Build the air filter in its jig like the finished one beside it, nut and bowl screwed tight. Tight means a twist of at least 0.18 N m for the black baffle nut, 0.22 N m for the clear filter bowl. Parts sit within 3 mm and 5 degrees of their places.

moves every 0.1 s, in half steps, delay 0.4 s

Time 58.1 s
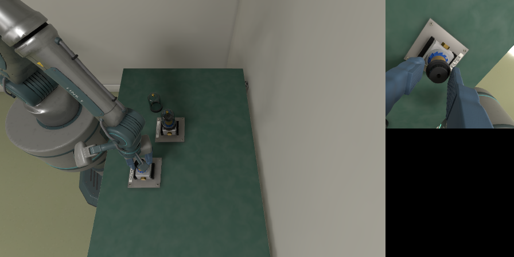C562 R449682309486599494409485460040e406544343

R497500510500556500500
R493500512500584500495
R495498513500604500500
R498498515500612500500
R502498517500614500500
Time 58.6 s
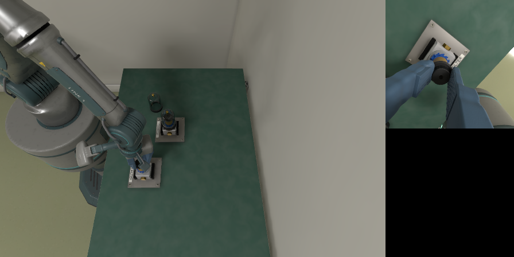C562 R449682310485599496405485474025e407544342

R506498515500616500500
R507498513501614498500
R510498510501614498500
R511498509500614500500
R511498504500614500500
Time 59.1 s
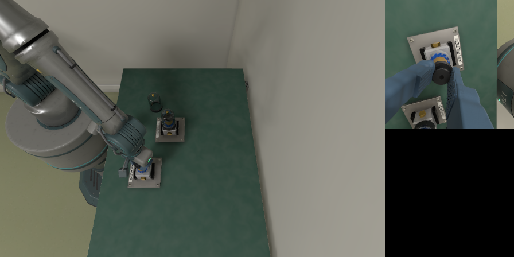C562 R450683314489599511432485572024e407545339

R511498501501612498500
R511498497501612498500
R510498494500612500500
R509498491500612500500
R507498488498612499500
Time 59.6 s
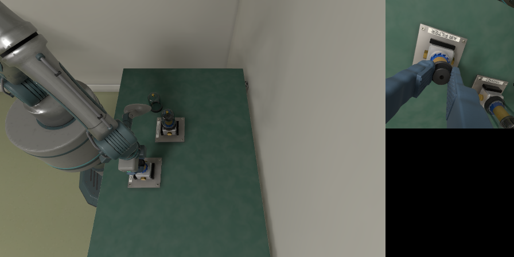C562 R453683315502599515519485597024e403544339

R504498489498608499500
R502498488498604499500
R500498488498598499500
R497498489498594499500
R495498488498590499500
